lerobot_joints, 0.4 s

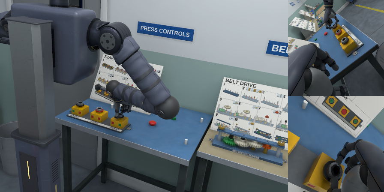R joints 5 46 -63 131 -12 -82 78, 318 -159 59, 0 0 -100, 100 -10 0, 16, tips 16 25 107, 20 67 108, 7 45 62, -10 43 56, -22 42 51. L joints 32 72 -48 86 129 -81 -102, 397 358 172, -5 -25 -97, 16 95 -26, 19, tips 15 -23 125, 15 -70 125, 6 -43 74, -10 -41 66, -22 -39 59. Torso joints 790. Camera -843 -676 700, 88 30 -38, 36 -93 8
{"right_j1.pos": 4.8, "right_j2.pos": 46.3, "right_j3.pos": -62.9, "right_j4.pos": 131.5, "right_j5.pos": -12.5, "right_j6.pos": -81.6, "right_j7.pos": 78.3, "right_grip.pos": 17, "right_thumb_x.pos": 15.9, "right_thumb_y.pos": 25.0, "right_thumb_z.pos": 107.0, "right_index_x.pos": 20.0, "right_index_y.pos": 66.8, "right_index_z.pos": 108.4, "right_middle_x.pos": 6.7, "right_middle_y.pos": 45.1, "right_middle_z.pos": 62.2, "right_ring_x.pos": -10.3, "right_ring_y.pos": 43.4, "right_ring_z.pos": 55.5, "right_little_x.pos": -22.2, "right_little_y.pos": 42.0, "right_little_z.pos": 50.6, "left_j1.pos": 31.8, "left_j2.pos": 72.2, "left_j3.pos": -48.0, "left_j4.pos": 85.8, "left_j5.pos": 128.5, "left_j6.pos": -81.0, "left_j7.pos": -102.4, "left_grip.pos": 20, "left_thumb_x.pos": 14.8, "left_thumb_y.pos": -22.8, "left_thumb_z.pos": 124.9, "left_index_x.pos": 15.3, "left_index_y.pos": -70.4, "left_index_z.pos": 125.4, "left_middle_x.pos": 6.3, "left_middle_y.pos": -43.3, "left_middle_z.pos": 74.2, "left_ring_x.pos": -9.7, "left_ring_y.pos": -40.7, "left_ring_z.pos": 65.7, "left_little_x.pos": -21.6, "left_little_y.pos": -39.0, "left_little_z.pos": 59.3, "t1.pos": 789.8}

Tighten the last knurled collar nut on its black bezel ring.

{"right_j1.pos": 5.0, "right_j2.pos": 45.5, "right_j3.pos": -63.0, "right_j4.pos": 131.0, "right_j5.pos": -12.5, "right_j6.pos": -82.2, "right_j7.pos": 78.1, "right_grip.pos": 24, "right_thumb_x.pos": 13.6, "right_thumb_y.pos": 20.1, "right_thumb_z.pos": 107.2, "right_index_x.pos": 18.2, "right_index_y.pos": 71.6, "right_index_z.pos": 108.5, "right_middle_x.pos": 6.7, "right_middle_y.pos": 45.1, "right_middle_z.pos": 62.1, "right_ring_x.pos": -10.4, "right_ring_y.pos": 43.7, "right_ring_z.pos": 55.2, "right_little_x.pos": -21.7, "right_little_y.pos": 42.1, "right_little_z.pos": 50.9, "left_j1.pos": 31.9, "left_j2.pos": 72.2, "left_j3.pos": -48.0, "left_j4.pos": 85.7, "left_j5.pos": 128.5, "left_j6.pos": -81.0, "left_j7.pos": -102.4, "left_grip.pos": 20, "left_thumb_x.pos": 14.9, "left_thumb_y.pos": -22.9, "left_thumb_z.pos": 125.0, "left_index_x.pos": 15.2, "left_index_y.pos": -69.8, "left_index_z.pos": 125.4, "left_middle_x.pos": 6.2, "left_middle_y.pos": -43.4, "left_middle_z.pos": 74.4, "left_ring_x.pos": -9.7, "left_ring_y.pos": -40.5, "left_ring_z.pos": 65.1, "left_little_x.pos": -21.3, "left_little_y.pos": -39.2, "left_little_z.pos": 58.6, "t1.pos": 789.7}
